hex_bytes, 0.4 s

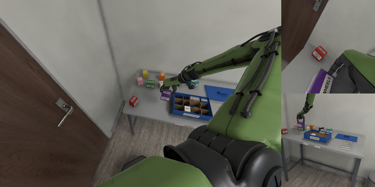R 181 549 438, -1 100 0, -96 -1 28, 39, tips 15 9 125, 15 83 126, 7 44 67, -10 41 59. Base. Head -25 52. Camera 731, 0 79 61, 100 0 0

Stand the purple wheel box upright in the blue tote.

6BD3F59367FB803748C02800800800800800800800800800800800800800800800800800
